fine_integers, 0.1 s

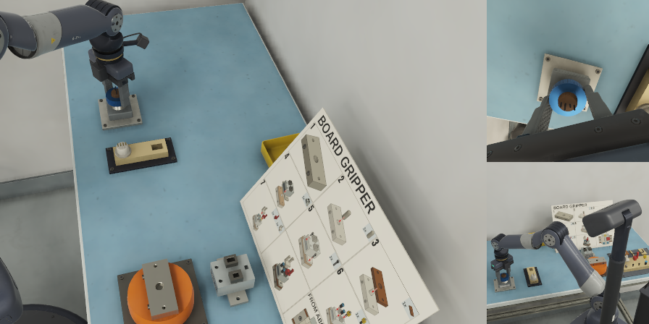R 601 178 61, 0 0 -100, 5 -100 0, 53. Camera 139 -646 892, 50 42 -76, 70 -71 7
60069,17844,6096,31396,726,69,5296

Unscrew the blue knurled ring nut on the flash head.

60066,17816,6110,31389,589,51,6296
